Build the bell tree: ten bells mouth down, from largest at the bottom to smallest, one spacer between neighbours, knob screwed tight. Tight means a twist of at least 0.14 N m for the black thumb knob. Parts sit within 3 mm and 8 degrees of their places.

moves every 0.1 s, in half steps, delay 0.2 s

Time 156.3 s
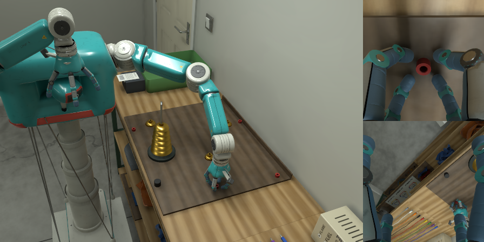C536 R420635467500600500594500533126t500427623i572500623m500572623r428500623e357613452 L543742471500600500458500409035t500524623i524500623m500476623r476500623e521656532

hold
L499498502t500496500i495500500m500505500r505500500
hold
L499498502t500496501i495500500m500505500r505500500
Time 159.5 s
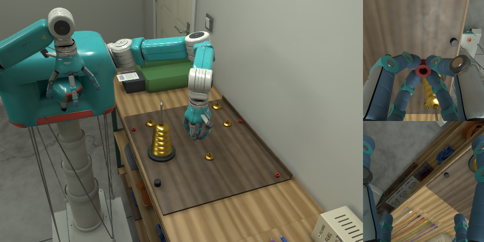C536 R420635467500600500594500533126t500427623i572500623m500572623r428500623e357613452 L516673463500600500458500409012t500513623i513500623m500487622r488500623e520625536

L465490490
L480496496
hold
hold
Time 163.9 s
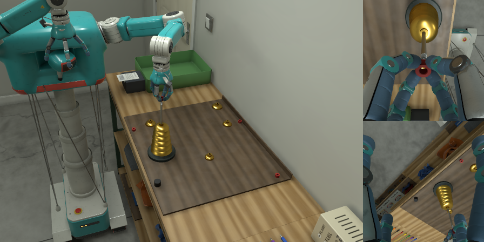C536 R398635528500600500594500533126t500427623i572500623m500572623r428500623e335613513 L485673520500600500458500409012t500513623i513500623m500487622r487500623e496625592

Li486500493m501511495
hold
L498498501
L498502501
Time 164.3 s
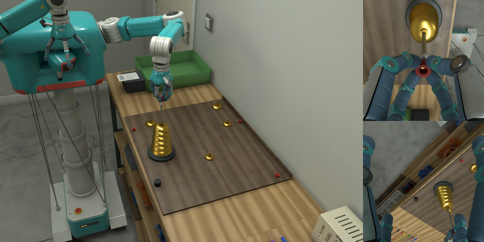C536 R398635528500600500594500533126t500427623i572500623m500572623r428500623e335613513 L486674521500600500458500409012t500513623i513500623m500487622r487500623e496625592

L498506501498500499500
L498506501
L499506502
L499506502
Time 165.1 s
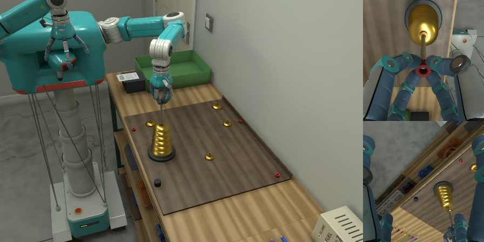C536 R398635527500600500594500533126t500427623i572500623m500572623r428500623e335613513 L485676520500600500458500409012t500513623i513500623m500487623r487500623e496626592

L499498504499500504500i490500495m501507497
L501506504496500515500m501508497
L503514505490500526500
L503522505489500530500t500493497i489500495m501509496r510500496
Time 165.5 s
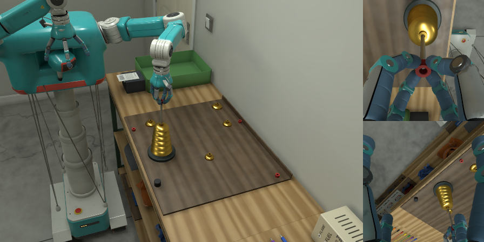C536 R398635527500600500594500533126t500427623i572500623m500572623r428500623e335613513 L485677520498600499458498409013t500513623i513500622m500486622r487500623e497626593

L503526503489500532500t500492496i487500493m501510495r511500494
L503532503486500534500i486500493m501511495r513500494
L503540505486500534500
L503548505488500534500m501511495
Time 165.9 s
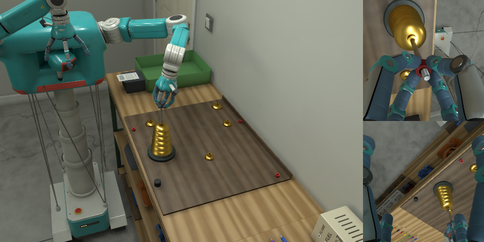C536 R398635527500600500594500533126t500427623i572500623m500572623r428500623e335613513 L486682520475596491461481410012t500513623i513500622m500487622r487500623e499631597

L503552505489500530500t500491495i487500494r513500493
L501550504493500519500
L499546504
L497542503t500490495i489501495m500509496r514501492
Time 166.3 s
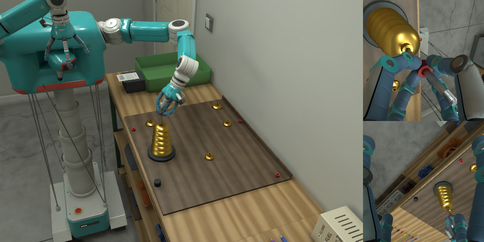C536 R398635528500600500594500533126t500427623i572500623m500572623r428500623e335613513 L486692520454587482467465412012t500514623i512500622m500488622r487500624e502638602

L495540503
L497532503
L497522503
hold
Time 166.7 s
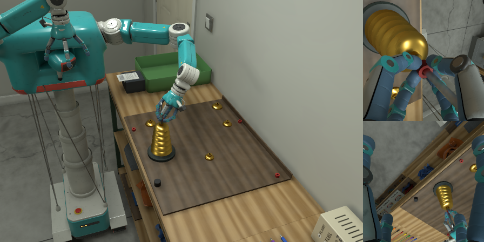C536 R398635528500600500594500533126t500427623i572500623m500572623r428500623e335613513 L486699520453586482468464413012t500514623i512500622m500488622r487500624e502642602

Li489501495r514501492
Li489501496r514501492
Li490501496r515501492
Lt500492496i492501496m500506497r511501494
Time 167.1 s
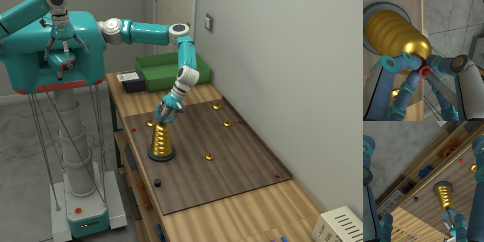C536 R398635528500600500594500533126t500427623i572500623m500572623r428500623e335613513 L486701520453587481468464413012t500514623i512500622m500488622r487500624e502643602

Lt500497499i497500499m500502499r504500498
L497502503t500501500i501500500m500499500r499500500
Lt500502500i502500500m500498500r498500500
Lt500503500i503500500m500497500r497500500
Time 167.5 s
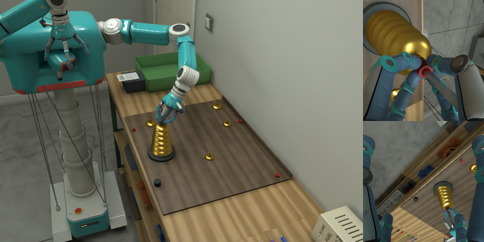C536 R398635528500600500594500533126t500427623i572500623m500572623r428500623e335613513 L486701520453587482468464413014t500514624i513500622m500487622r486500624e502643602

Lt500504500i504500500m500496500r496500500
L499494502t500508500i510500501m500490501r490500500
L511488505i510500501r492500500
L526478510i506500501
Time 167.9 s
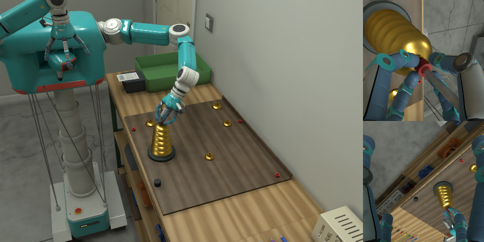C536 R398635528500600500594500533126t500427623i572500623m500572623r428500623e335613513 L486701521453587482467464412022t500519624i517500622m500484622r482500624e502644602

L546472521501500498500
L563470535501500496500
L572484556502500492500
L570502574505500491500r500500499e505478549
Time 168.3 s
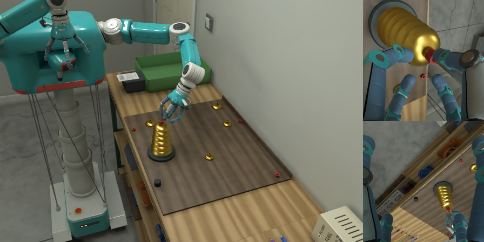C536 R398635527500600500594500533126t500427623i572500623m500572623r428500623e335613513 L493697524454587482467465412035t500524624i525500623m500476623r476500624e502642603

L563514585505500489500e504478559
L557518585504500487500
L556522587504500487500
L554526588506500485500
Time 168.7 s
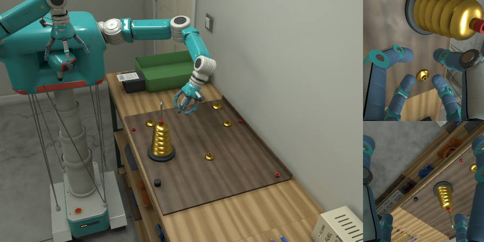C536 R398635528500600500594500533126t500427623i572500623m500572623r428500623e335614513 L508699540460591485465470411035t500524624i525500623m500476623r476500623e503638613

L554526588506500485500
L553526590506500485500
L553526590506500485500
L555526591507500483500
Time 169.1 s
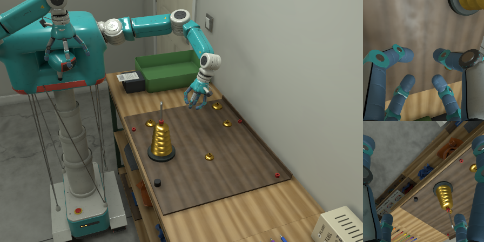C536 R398635528500600500594500533126t500427623i572500623m500572623r428500623e335613513 L520705559470595488462477410035t500524624i525500623m500476623r476500623e503635625

L555526592507500483500
L553526592506500485500
L553526590504500485500
L553526590504500485500
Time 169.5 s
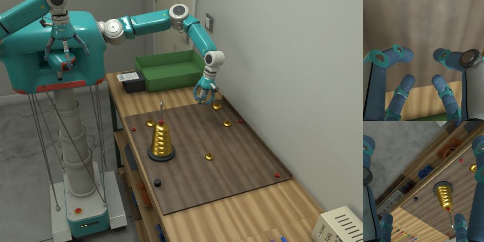C536 R398635528500600500594500533126t500427623i572500623m500572623r428500623e335613513 L532712578482598493460486409035t500524624i525500623m500476623r476500623e501632635

L554526588506500487500
L555526586506500487500
L552532579504500487500
L548538574503500488500
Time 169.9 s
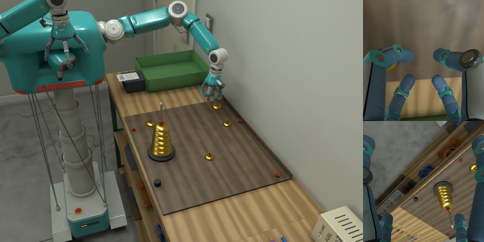C536 R398635528500600500594500533126t500427623i572500623m500572623r428500623e335613513 L545718598492600497459494409035t500524624i525500623m500476623r476500623e500630640

L537542560502500492500
L524542546
L515536527503500497500
L507528512
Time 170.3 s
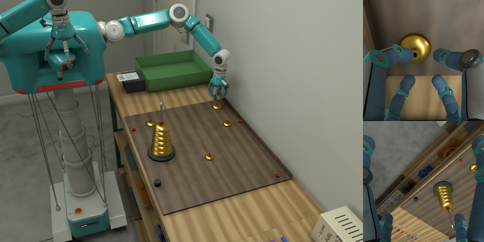C536 R398635528500600500594500533126t500427623i572500623m500572623r428500623e335613513 L554727612499600499459499409035t500524624i525500623m500476623r476500623e500633641

L501514504500500500500
L499502502
hold
hold
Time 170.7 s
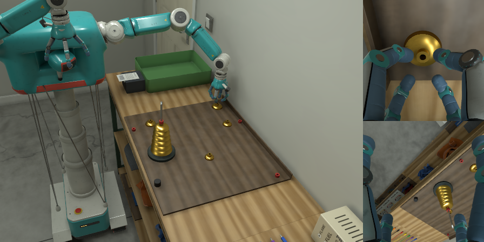C536 R398635528500600500594500533126t500427623i572500623m500572623r428500623e335613513 L555733615499600500459500409035t500524624i525500623m500476623r476500623e501638640

hold
L501516498
L502532499
L502532501
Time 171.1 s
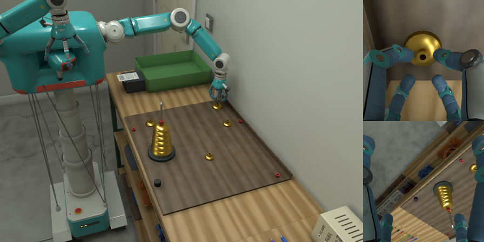C536 R398635528500600500594500533126t500427623i572500623m500572623r428500623e335613513 L556733615500600500459500409035t500524624i525500623m500476623r476500623e501638640

L502518501
L500506500
L498500501
hold
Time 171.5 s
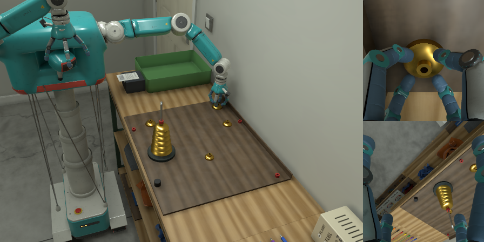C536 R398635528500600500594500533126t500427623i572500623m500572623r428500623e335613513 L556739614499600500459500409035t500524624i525500623m500476623r476500623e502642637

hold
Lt500495499i496500500m500504500r503500500
Lt500494499i495500500r504500500
Lt500494500i495500500m500505500r504500500
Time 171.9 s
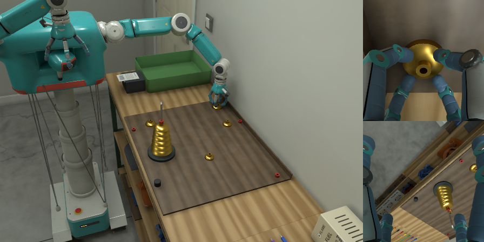C536 R398635528500600500594500533126t500427623i572500623m500572623r428500623e335613513 L556740614499600500459500409035t500524624i524500623m500476623r476500623e502643637

Lt500496500i495500500m500505500r504500500
Lt500496500i495500500m500505500r504500500
Lt500495500i495500500m500505500r504500500
L499498502t500495500i494500500m500505500r504500500
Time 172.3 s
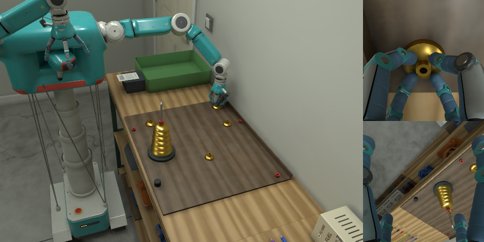C536 R398635528500600500594500533126t500427623i572500623m500572623r428500623e335613513 L556740614499600500459500409022t500517623i519500623m500481623r480500623e502643637

L499500502t500495500i494500500m500505500r504500500
Lt500500499i494500500m500505500r505500500
Lt500500499i494500499m500500499r505500500
L499498502500500500500t500496498i495500497m500505497r503500498
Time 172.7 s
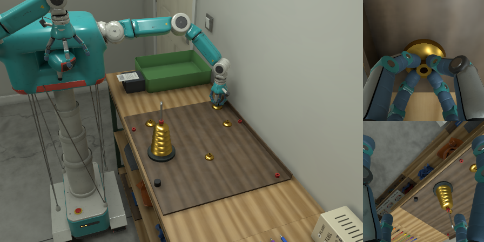C536 R398635528500600500594500533126t500427623i572500623m500572623r428500623e335613513 L556739614500600500459500409015t500513624i514500624m500485624r484500623e502643638

L498494501t500492497i491500495m500510495r508500495
L498480499t500489495i487500492m500514493r513500492
L497462497i487500492m500514493
L489444487i487500493r512500494
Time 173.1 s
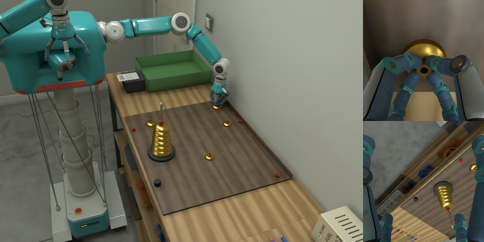C536 R399635528500600500594500533126t500427623i572500623m500572623r428500623e335613513 L556739615500600500459500409013t500512623i512500623m500486623r485500623e502642638

L477432473
L462430452
L450434436
L445436430
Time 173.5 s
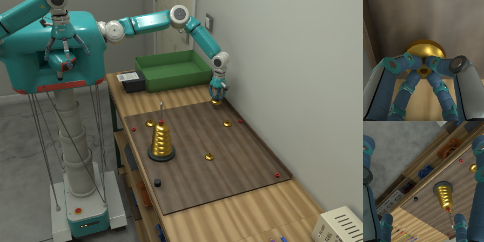C536 R398635528500600500594500533126t500427623i572500623m500572623r428500623e335613513 L552727610500600500459500409012t500512623i511500623m500487623r486500622e501635641

L446436433
L446436435
L446438433
L447440429
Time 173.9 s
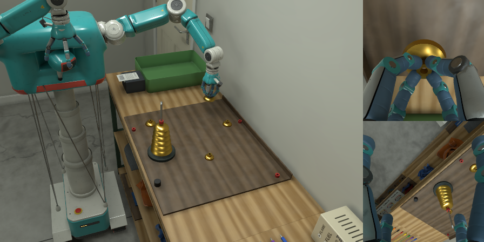C536 R398635528500600500594500533126t500427623i572500623m500572623r428500623e335613513 L541714595500600500459500409012t500512623i511500623m500487623r486500622e498627643

L448440427
L447438429
L445436430
L444436432
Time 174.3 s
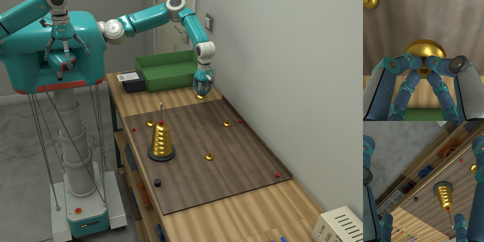C536 R398635528500600500594500533126t500427623i572500623m500572623r428500623e335613513 L529701579500600500459500409012t500512623i511500623m500487623r486500622e498626642

L446436433e510506465
L449436431e511504455
L447436429
L445438428
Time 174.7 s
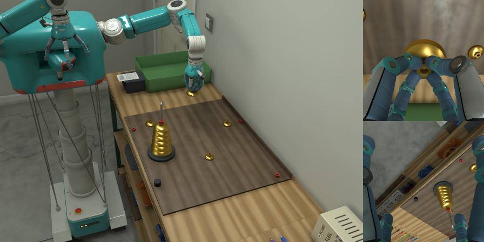C536 R398635528500600500594500533126t500427623i572500623m500572623r428500623e335613513 L518688564500600500459500409012t500512623i511500623m500487623r486500622e500627636

L443438430
L441440429
L442446427
L440452425
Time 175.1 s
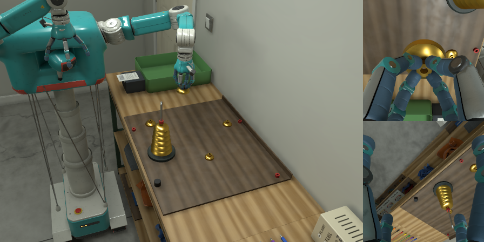C536 R398635528500600500594500533126t500427623i572500623m500572623r428500623e335613513 L506675549500600500459500409012t500512623i511500623m500487623r486500622e502629623

L441458421
L441472423e480494415
L444490428
L455512446
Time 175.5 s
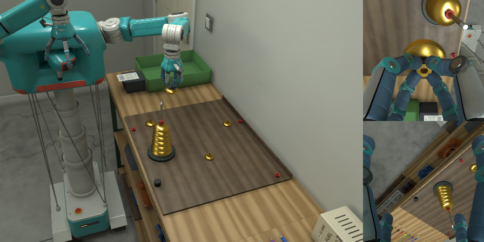C536 R398635528500600500594500533126t500427623i572500623m500572623r428500623e335613513 L493666531500600500459500409012t500512623i511500623m500487623r486500622e501629604

L471528465
L487532482
L496524493
L498510499
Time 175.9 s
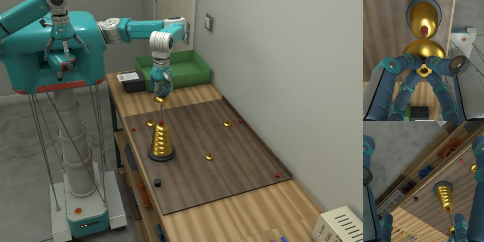C536 R398635527500600500594500533126t500427623i572500623m500572623r428500623e335613513 L485670521500600500459500409012t500512623i511500623m500487623r486500622e497630591

hold
L499496504
hold
hold
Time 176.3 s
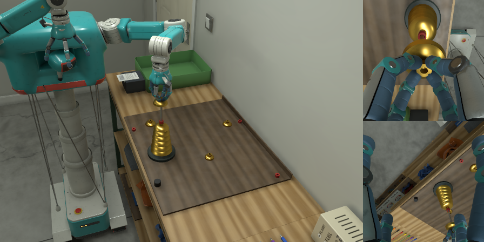C536 R398635528500600500594500533126t500427623i572500623m500572623r428500623e335613513 L485673520500600500459500409012t500512623i511500623m500487623r486500622e497632590

L499496502
L501498502
L503502503
L503504503
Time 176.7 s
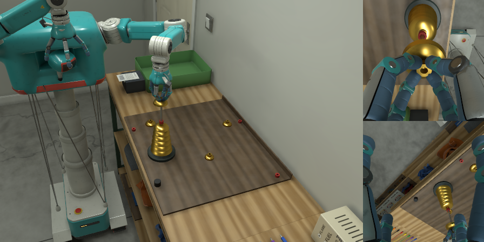C536 R398635527500600500594500533126t500427623i572500623m500572623r428500623e335613513 L485673520500600500459500409012t500512623i511500623m500487623r486500622e497632591

L501504502
L501506502
L501506502t500491496i488501494m499513494r513501494
L499504502i488501494m499513494r513501494
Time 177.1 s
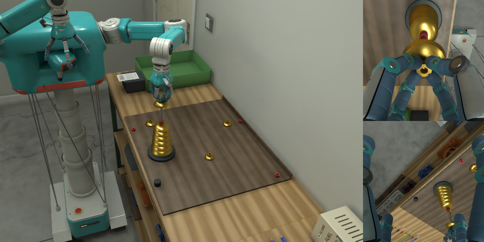C536 R398635527500600500594500533126t500427623i572500623m500572623r428500623e335613513 L486675520500600500459500409012t500512623i511500623m500487623r486500622e497633591

L499500502i487501493m499513493r512501493
Lt500490495i487501493m499513493r512501493
hold
Li487501493m499513493r512501494
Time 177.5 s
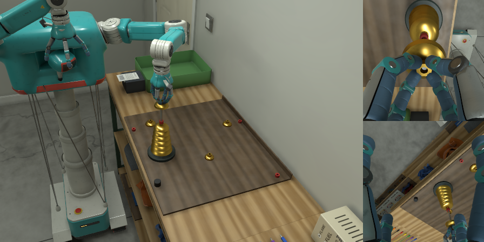C536 R398635527500600500594500533126t500427623i572500623m500572623r428500623e335613513 L486676520500600500459500409012t500512623i512500623m500487623r486500622e498633591

L499500502498500506500i487501493m499513493r512501494
L501510502493500519500i487501493m499513493r512501494
L505518505490500528500i487501493m499513493r512501494
L507522506487500532500i487501493m499513493r512501494
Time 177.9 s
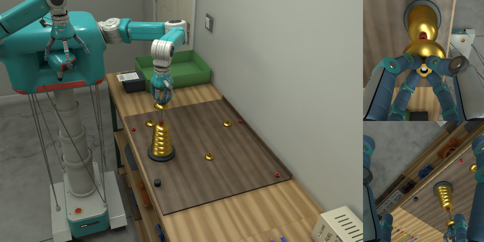C536 R398635527500600500594500533126t500427623i572500623m500572623r428500623e335613513 L486677520496600499459497409012t500512623i512500623m500487623r486500622e498634591

L507526504487500532500i487501493m499513494r512501494
L507534504489500532500i488501493m499512494r512501493
L507546504489500532500i489502494m499511495r513502493
L505558504489502532500i488500493m500512494
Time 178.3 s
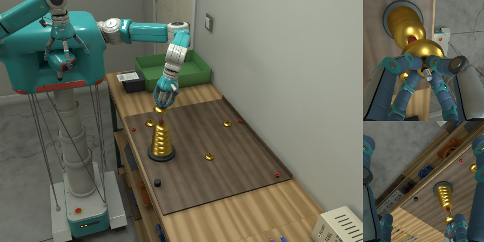C536 R398635528500600500594500533126t500427623i572500623m500572623r428500623e335613513 L486682520473596489462479410012t500513624i511500623m500488622r485500623e500638597

L503562503493502525500
L501552502496500513500
L498534501i492500496r510500495
L496522501
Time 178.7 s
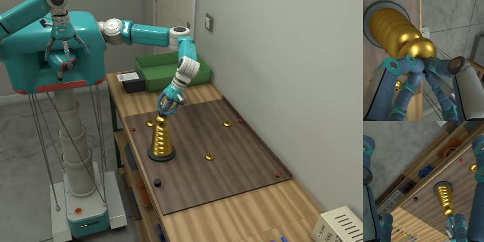C536 R399635528500600500594500533126t500427623i572500623m500572623r428500623e335614513 L487693521455588483467466412006t500510622i507500620m500491621r487500622e502646601

L496516501
hold
hold
hold
